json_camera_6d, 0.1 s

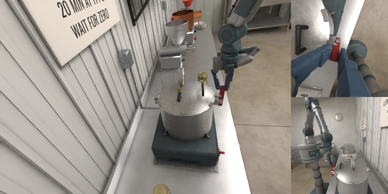R 369 -46 717, 20 77 60, 95 -1 -31, 20. Camera 846, -20 -77 -61
{"arm": {"position": [0.369, -0.046, 0.717], "rotation": [0.233, -0.634, 0.737, 0.951, -0.009, -0.308], "gripper": 0.020}}

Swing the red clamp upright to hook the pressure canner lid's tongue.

{"arm": {"position": [0.374, -0.051, 0.727], "rotation": [0.236, -0.639, 0.732, 0.949, -0.011, -0.315], "gripper": 0.014}}
